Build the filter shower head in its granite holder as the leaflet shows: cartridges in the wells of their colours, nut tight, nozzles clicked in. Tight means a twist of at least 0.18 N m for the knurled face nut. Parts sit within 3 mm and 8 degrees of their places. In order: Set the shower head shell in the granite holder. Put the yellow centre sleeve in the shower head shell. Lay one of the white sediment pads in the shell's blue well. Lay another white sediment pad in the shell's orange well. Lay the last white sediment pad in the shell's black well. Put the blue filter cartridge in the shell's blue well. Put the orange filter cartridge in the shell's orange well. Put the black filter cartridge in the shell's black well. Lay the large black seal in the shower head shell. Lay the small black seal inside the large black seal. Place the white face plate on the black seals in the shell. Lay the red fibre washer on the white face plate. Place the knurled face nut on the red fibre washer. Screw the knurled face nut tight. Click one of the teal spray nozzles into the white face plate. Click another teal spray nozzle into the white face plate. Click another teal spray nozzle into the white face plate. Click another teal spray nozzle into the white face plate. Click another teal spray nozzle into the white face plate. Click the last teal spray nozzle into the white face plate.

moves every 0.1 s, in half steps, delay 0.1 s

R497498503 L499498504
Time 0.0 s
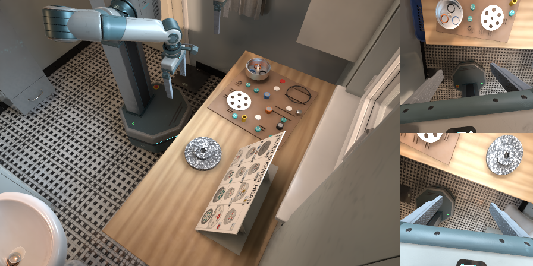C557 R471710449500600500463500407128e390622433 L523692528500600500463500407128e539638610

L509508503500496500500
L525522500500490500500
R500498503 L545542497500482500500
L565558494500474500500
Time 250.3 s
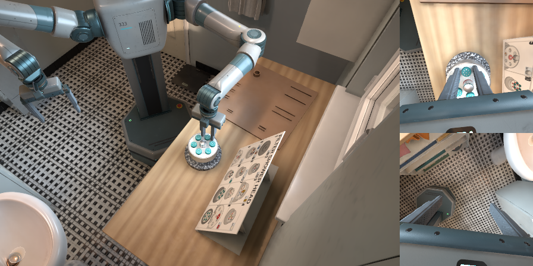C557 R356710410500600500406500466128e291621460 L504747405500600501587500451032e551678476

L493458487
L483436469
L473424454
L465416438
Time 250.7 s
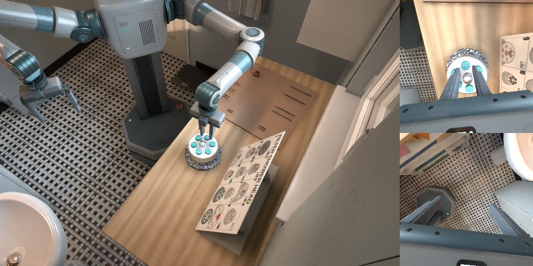C557 R357710410500600500406500466128e291621460 L502739402500600501587500451032e549675474

L461412431500500500540
L461414431500500500540
L462420435499500499540
L470432448497500500535
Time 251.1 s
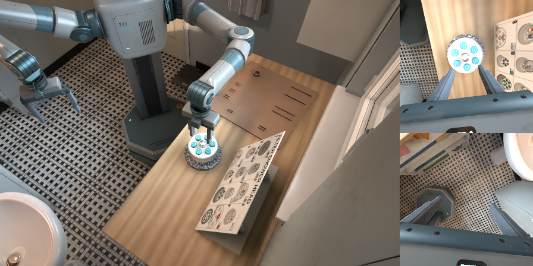C557 R356711410500600500406500466128e291621460 L496724389500600501587501451073e537667465

L478448462
L490468479
L497486492
hold
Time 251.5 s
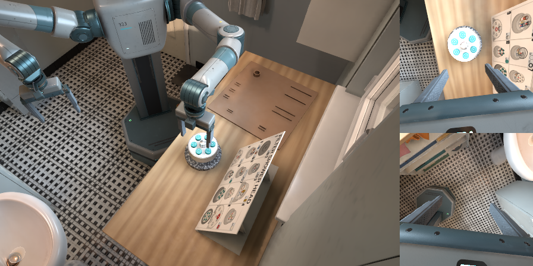C557 R356710410500600500406500466128e291621460 L492716382500600501587501451100e526661460

hold
hold
hold
hold
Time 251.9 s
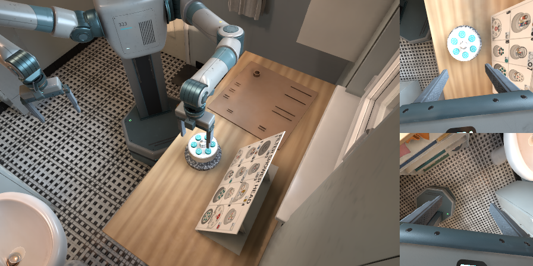C557 R356710410500600500406500466128e291621460 L492716382500600500587500451100e526661459

hold
hold
hold
hold
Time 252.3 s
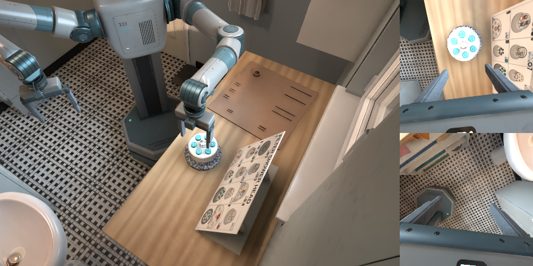C557 R356710410500600500406500466128e291621460 L492716382500600500587500451100e526661459

done
